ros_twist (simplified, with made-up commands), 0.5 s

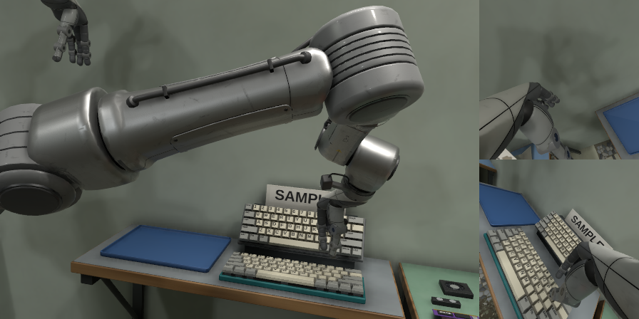R 483 -655 83, -2 0 -100, 96 28 -1, 10, tips 15 32 135, 17 70 136, 7 47 80, -11 44 71. L 584 -67 441, 0 0 -100, -100 0 0, 104, tips 9 10 133, 25 -112 135, 6 -113 135, -11 -113 131. Base. Camera -398 -496 407, 98 4 -17, 5 -100 6

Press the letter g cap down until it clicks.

right_twist: {linear: {x: -0.005, y: -0.028, z: -0.003}, angular: {x: 0.00, y: -0.01, z: -0.88}}
right_gripper: {position: 0.011}
right_thumb: {thumb_x: 0.000, thumb_y: 0.000, thumb_z: 0.000}
right_index: {index_x: 0.000, index_y: 0.000, index_z: 0.000}
right_middle: {middle_x: 0.000, middle_y: 0.000, middle_z: 0.000}
right_ring: {ring_x: 0.000, ring_y: 0.000, ring_z: 0.000}
left_twist: {linear: {x: 0.000, y: 0.000, z: 0.000}, angular: {x: 0.00, y: 0.00, z: 0.00}}
left_gripper: {position: 0.104}
left_thumb: {thumb_x: 0.000, thumb_y: 0.000, thumb_z: 0.000}
left_index: {index_x: 0.000, index_y: 0.000, index_z: 0.000}
left_middle: {middle_x: 0.000, middle_y: 0.000, middle_z: 0.000}
left_ring: {ring_x: 0.000, ring_y: 0.000, ring_z: 0.000}
cmd_vel: {linear: {x: 0.000, y: 0.000}, angular: {z: 0.000}}
